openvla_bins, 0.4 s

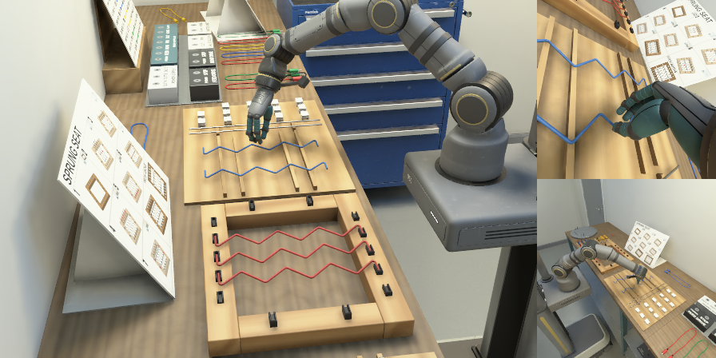R -19 -102 1535, 2 86 51, -57 43 -70, 11, tips 13 28 105, 20 51 105, 5 51 105. Base. Camera 743, -2 -86 -51

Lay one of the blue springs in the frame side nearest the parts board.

128 129 128 128 128 128 35 128 128 128 128 128 128 128 128 128 128 128 128
